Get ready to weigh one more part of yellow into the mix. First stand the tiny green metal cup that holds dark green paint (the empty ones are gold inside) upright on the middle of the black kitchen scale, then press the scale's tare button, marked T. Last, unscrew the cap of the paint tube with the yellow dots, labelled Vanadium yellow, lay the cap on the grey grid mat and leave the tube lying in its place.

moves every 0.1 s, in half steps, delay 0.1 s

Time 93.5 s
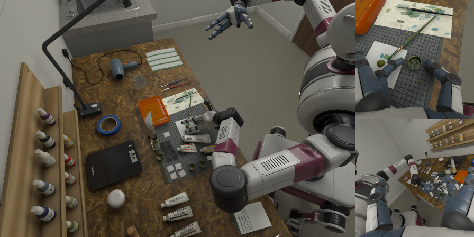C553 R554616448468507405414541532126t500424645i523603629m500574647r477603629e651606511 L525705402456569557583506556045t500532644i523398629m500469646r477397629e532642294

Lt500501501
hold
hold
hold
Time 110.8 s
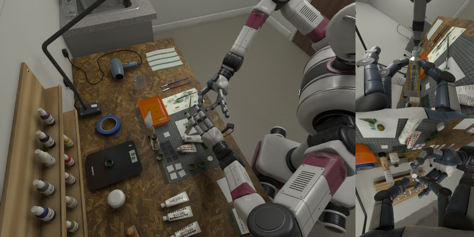C553 R525668390444542428572481433021t500480645i523602630m500518647r477602630e603595476 L518674378453498588538590523019t500519644i523422645m500482646r477417644e549626264

Lt500490496m500517493r500495497
R496502495497504494500 Li500499500
R489506487487510483500
R485508482480514475500
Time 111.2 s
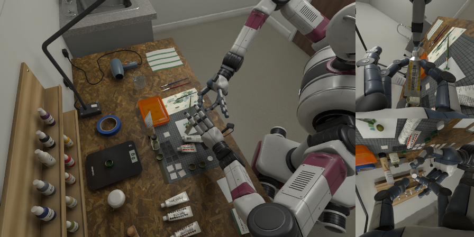C553 R525668389444542428570478432021t500480645i523602630m500518647r477602630e602595476 L518674378453498588538589523020t500520644i523424646m500482646r477413641e549626264

R487510483479516472500
R487508486479516472500
R488508484479516472500
R493506489484512479500
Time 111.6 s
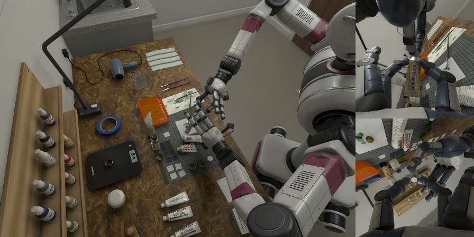C553 R522670385444542428555454430021t500480645i523602630m500518647r477602630e599601476 L518674378453498588538589523020t500520644i523423646m500482646r477412641e549626264

R496502495492506491500
hold
hold
R500502500
Rt500501500i500501499m500499500r500501499
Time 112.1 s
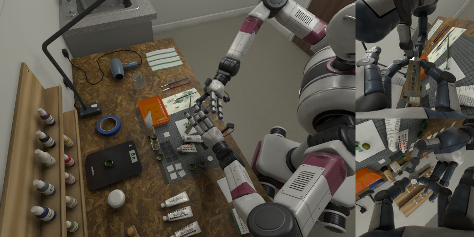C553 R521670384444542428549447431021t500480645i523602630m500518647r477602630e598603476 L518674378453498588538589523020t500520644i523423646m500482646r477412641e549626264

R502502501t500505499i500500499m500493498r500500499
R501502503t500504500i500501499m500496500r500501499
Rt500505500m500495500
Rt500505500m500497501
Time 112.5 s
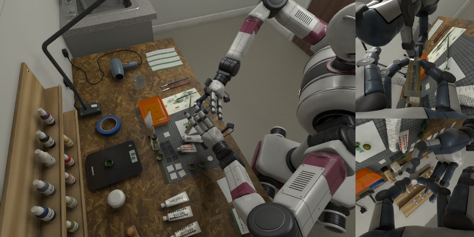C553 R521671385444542428549447431014t500482645i523600632m500514646r477600632e598603476 L518674378453498588539589523020t500520644i523423646m500482646r477412641e549626264

Rt500505500m500501500
Rt500506498i500502498m500490496r500502498
Rt500515493i500499501m500474487r500499501
Rt500523487i500496504m500463477r500496503
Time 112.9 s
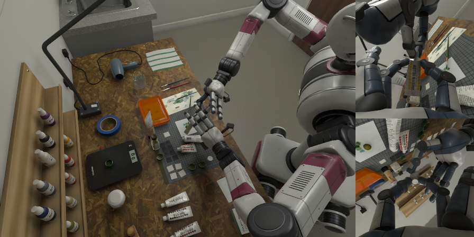C553 R521671385444542428549447431011t500486645i523600631m500514647r477600631e598603476 L518674378453498588538589523020t500520644i523423646m500482646r477412641e549626264

Rt500524486i500493505m500463476r500493505
R499500502504498505500t500525486i500493505m500462475r500493505
R499500502524484530500t500524487i500493505r500493505
R500500500545466558500i500493504r500493504
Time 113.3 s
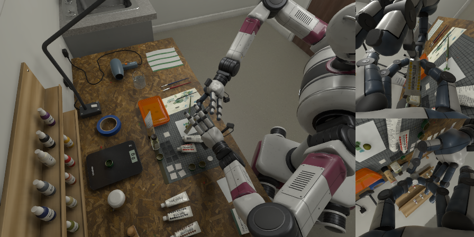C553 R521671385444542428550448431007t500487644i523593637m500512646r477594636e598603476 L518674378453498588539589523020t500520644i523423646m500482646r477412641e549626264

R500498500555456573500i500493504r500493504
R501500503558456576500i500493504r500493504 Lt500487496m500516494
R499500502560456577500i500493504m500462476r500493504e498444435 Lm500515495
R500498500560456577500i500494503m500462475r500493503 Lt500485495i500499500m500517494
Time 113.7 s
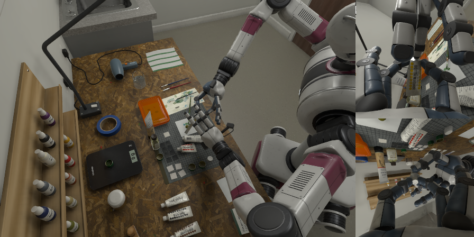C553 R521671385445541428580504441007t500487644i523585642m500512646r477585641e597595467 L518674378453497588538589523020t500521645i523423646m500483645r477412641e549626264

R500498500559456575500 Lt500487495m500516494
R501502503559456575500t500518491m500470483r500498501 Lt500488496
R499500502558456576500t500506498i500501499m500489496r500502499e499472444 L500500500
R500500500558456576500t500500499i500502499m500499500r500503499 Li500499499
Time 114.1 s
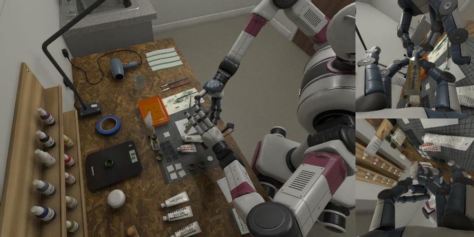C553 R521671385445542428573566483007t500487644i523579645m500512646r477579644e597587455 L518674378453498588538589523020t500520645i523422645m500482646r477412641e549626264

R500500500558456576500t500501500e500484463
R500500500558456576500m500499500e501490478 Li500500499
R500500500558456576500i500501500e500498496 Li500501500
R501500498558456576500e502500505
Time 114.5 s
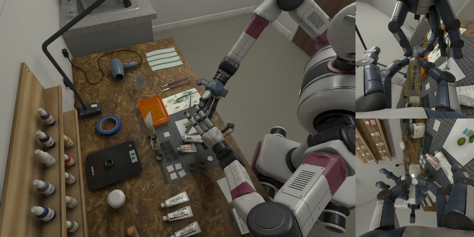C553 R521671385445542428525591534011t500485645i523581643m500514647r477582643e597583447 L518674378453498588538589523020t500520645i523422645m500482646r477412641e549625265

R500502500558456576500t500503499m500497499e500500500
R500500500558456576500e500500500
R501500498560456577500t500503498e500498496
R500500500561454576500t500504498m500496498e501498498
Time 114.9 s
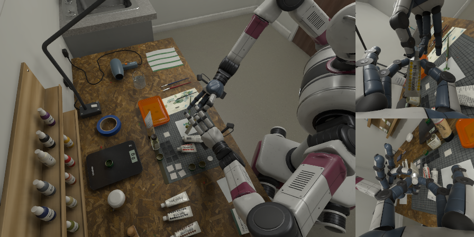C553 R521671385445542428463565567011t500485645i523582643m500514647r477582643e597583447 L518674378453498588539589523020t500520645i523422645m500482645r477412641e549626264

R500500500559454575500e500502504
R498500499558454576500m500495498e500500500
R500500500558456576500t500504498e499500497
R500500500558456576500t500502499i500520486r500520486e500502504
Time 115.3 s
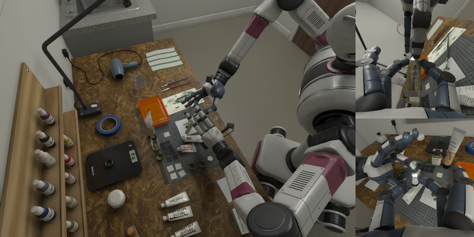C553 R521671385445543428421502562010t500486644i523582644m500514646r477582643e597583447 L518674378453498588539589523020t500520645i523422645m500482645r477412641e549626264

R500500500558456576500t500505498i500516489m500491497r500517489e500500500
R500502500555458570500t500508497i500505496m500487495r500506496e499500497
R500500500536472546500t500509496i500493504m500486494r500493504
R500498500t500509497i500493504m500487495r500493505
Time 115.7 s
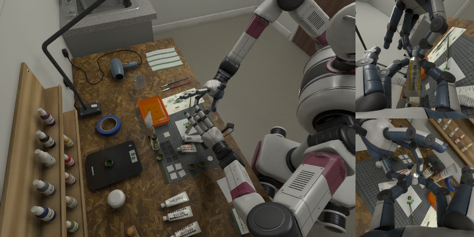C553 R521671385444543429424440524009t500486644i523596635m500513646r477596634e597583447 L518674378453498588539589523020t500521645i523422645m500482645r477412641e549626264

R500500500t500508497i500494504m500488495r500493504
Ri500495503r500494504
R501500498500500500500i500495503r500493504
Ri500494503m500489496r500494503
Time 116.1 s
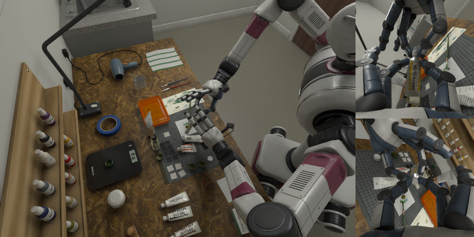C553 R521671385445543429428433516009t500486644i523587640m500513646r477587640e597583446 L518674378453498588539589523020t500521645i523422645m500482645r477412641e549626264

R500500500i500495503r500493503
Rt500504499i500499501m500494498r500499501 Lt500490496m500514495
Rt500499500i500503498m500499500r500504498 Lt500491497m500512496
Rt500498500m500501500 Lt500492497m500511496
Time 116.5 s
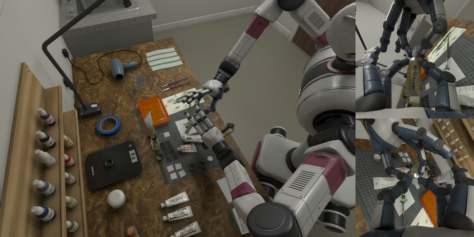C553 R521671385445543429428433516009t500486644i523582643m500513646r477580644e597583446 L518674378453498588539589523020t500521645i523422645m500482646r477412641e549626264

Rt500497500m500503500 Lm500510497
Rt500497500m500503500 Lt500493498m500509497
hold
Rt500498500i500506497m500502500r500506497 Lm500509497
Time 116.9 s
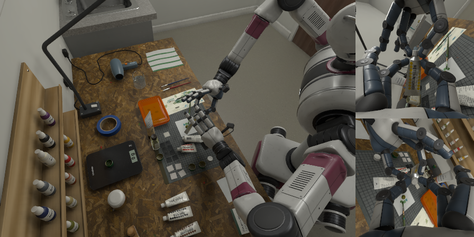C553 R521671385445543429428433516015t500483645i523585641m500516646r477585641e597583446 L518674378453498588539589523021t500521645i523422645m500482646r477412641e549626264

Ri500511494r500510494
R500500500487510483500t500499500i500512493r500511492 Lt500493498m500508498
R500500500463528452500t500499500i500509493m500501500r500511492
R500500500445542427500t500499500i500506495r500508494 Lt500494498
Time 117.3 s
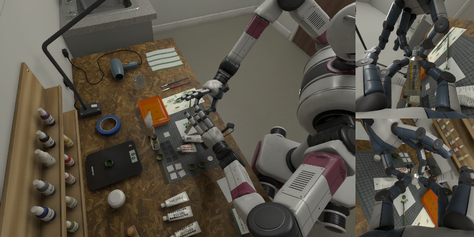C553 R521671385445543429425436520019t500481645i523596635m500517646r477593636e597583447 L518674378453498588539589523021t500521645i523422645m500482646r477412641e549626264

R500500500440548420500i500504497r500505496
R500500500438548419500r500502498
R500500500437546421500
R499500502437546421500r500501499
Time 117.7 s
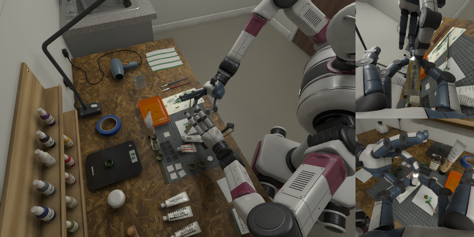C553 R521671384445543429420499561020t500480645i523601631m500518646r477601630e597588458 L518674378453498588539589523021t500521645i523422645m500481646r477412641e549626264

R500500500440548420500e504548562
R502498501440548420500
R502500501438546419500
R500500500437546421500
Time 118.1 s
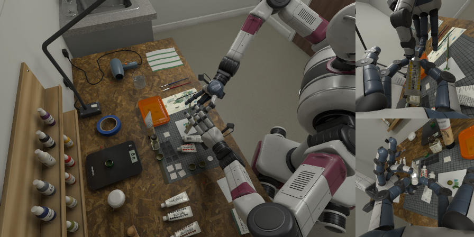C553 R521671385445543429463564567020t500480645i523602629m500518646r477602629e598598471 L518674378453498588539589523021t500521645i523422645m500481646r477412641e549626264

R500500500437548421500
R501500498439548422500
R500500500440546420500
R499500502440546420500
